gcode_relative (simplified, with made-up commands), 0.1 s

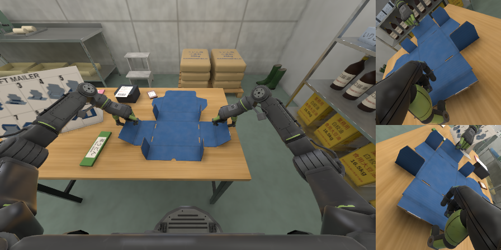R 513 -177 52, 0 7 -100, 5 100 7, 28, tips 16 18 106, 16 78 107, 7 44 75, -10 40 66, -21 40 59. L 522 301 50, 0 -8 -100, 2 100 -8, 29, tips 16 -17 106, 16 -78 108, 7 -44 74, -10 -40 66, -22 -39 59. Base. Head 0 49. Camera 99 0 537, 66 0 -75, 0 -100 0

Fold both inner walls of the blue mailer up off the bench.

T1 G91 G1 X0.2 Y7.9 Z4.9 A-1.0 B-0.1 C0.0 S24.0
T2 G91 G1 X-0.1 Y-7.4 Z5.8 A1.0 B-0.1 C-0.3 S26.3
M100 (base) -0.1 0.1 0.0
